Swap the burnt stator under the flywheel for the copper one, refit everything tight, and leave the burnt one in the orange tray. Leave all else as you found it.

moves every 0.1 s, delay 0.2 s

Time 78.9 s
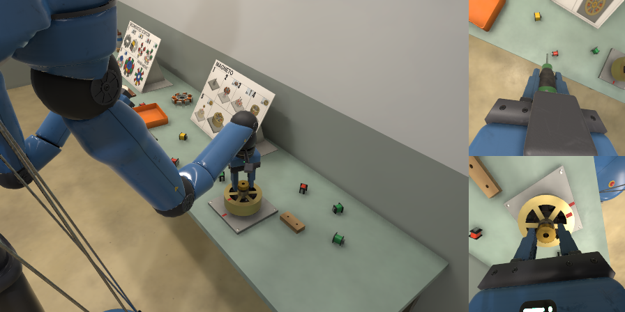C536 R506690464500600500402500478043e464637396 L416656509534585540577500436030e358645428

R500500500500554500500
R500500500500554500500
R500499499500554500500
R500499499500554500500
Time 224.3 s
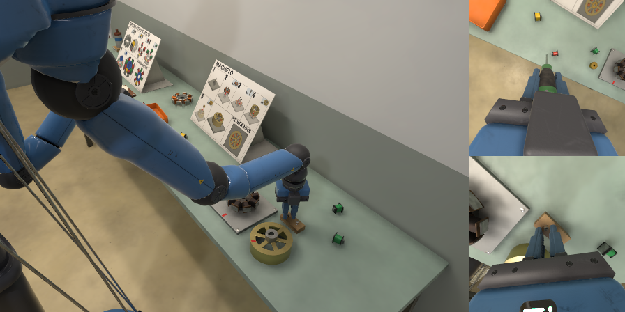C536 R543707448501600500600499503016e484629397 L416656509534585540577500436030e358645427

hold
R500491500
R499482500
R494475501500499500500
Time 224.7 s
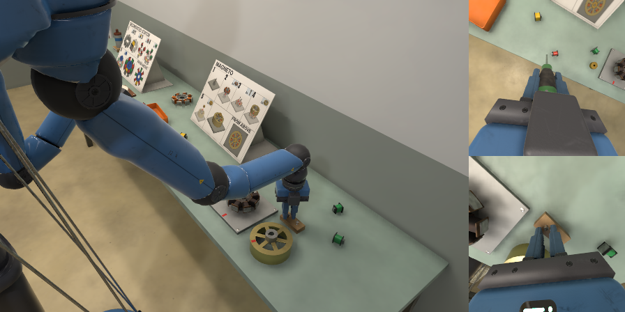C536 R543706448500600500600500503016e484629397 L416656509533585540577500436030e358645427

R486473503500497500514
R471478506500495500500
R457485508500493501500
R449489506499491501500
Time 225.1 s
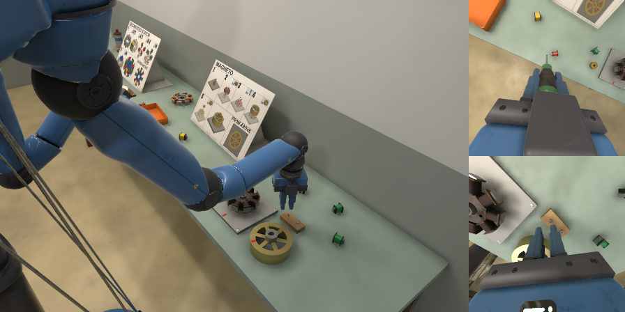C536 R539696449501600501600499506016e480632395 L417656509533585540577500436030e358645428

R448490502499491500500
R455493499500492500500
R466498497500494501500
R481507498500496501500
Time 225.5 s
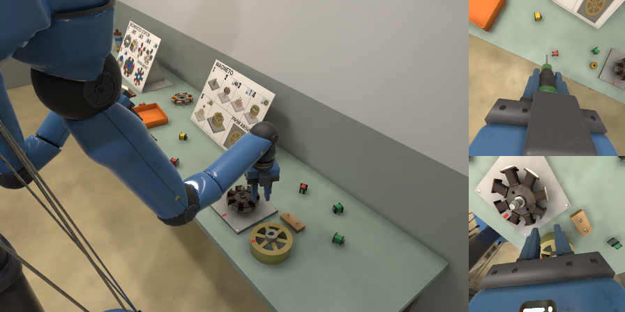C536 R518691451501600500598499519030e467638390 L416656509533585540577500436030e358645428

R493513499
R498510500
hold
hold
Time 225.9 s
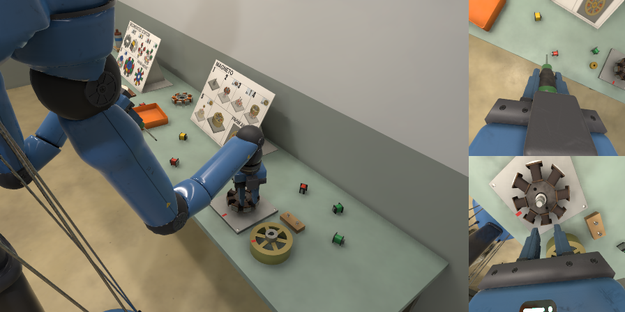C536 R511694450501600500597499523030e462641386 L416656509534585540577500436030e358645427

hold
hold
R500506499
R500512499
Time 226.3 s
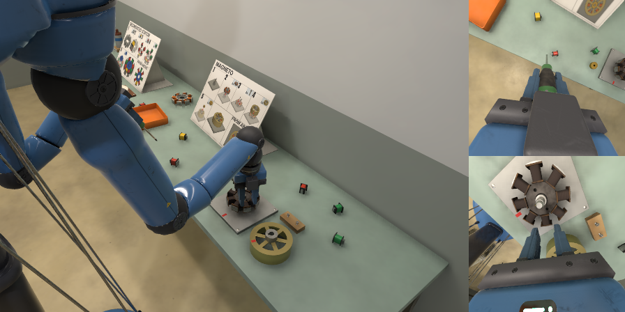C536 R511694450500600500597499523030e462641386 L416656509534585540577500436030e358645428

R500515500
R500515500
R500514500
R500512499
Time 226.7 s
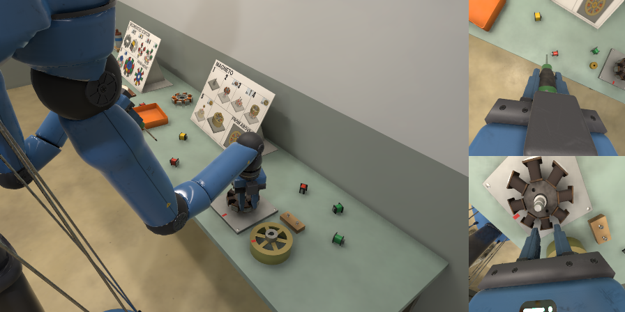C536 R511699450500600500597500523030e462641386 L417656509533585540577500436030e358645427

R500510500
R500508500
R500505500
hold
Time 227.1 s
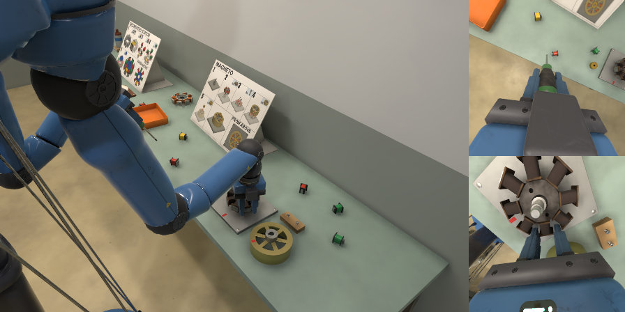C536 R511705450500600500597500523030e462641386 L416656509534585540577500436030e358645427

hold
R500499500500500500470
hold
hold
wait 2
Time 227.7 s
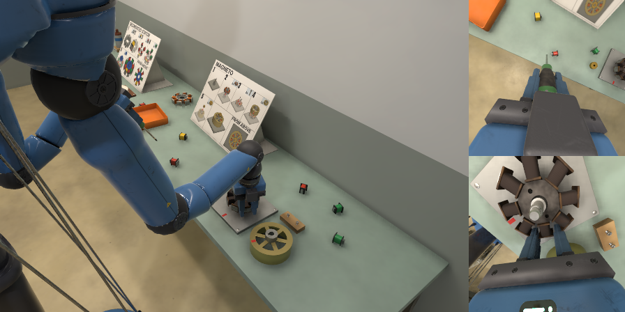C536 R511705450500600500597500523030e462641386 L416656509534585540577500436030e358645427

hold
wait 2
R499491500
R499481500
R500465501
